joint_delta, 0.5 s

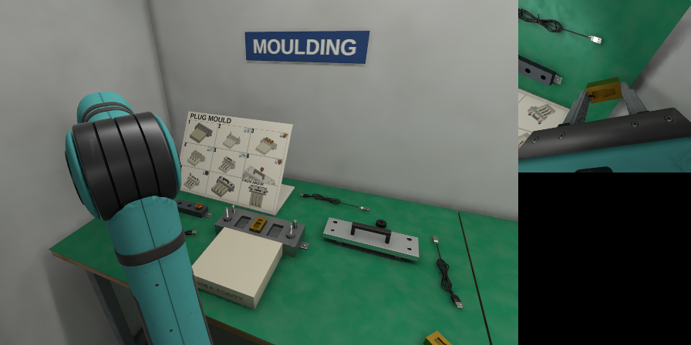R joints -36 9 94 0 78 14, 615 400 923, 0 0 -100, -37 93 -1, 56. Base. Camera -141 -118 1382, 87 8 -48, 8 -100 -3

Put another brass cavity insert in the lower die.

R548446546501509709490 B500500500
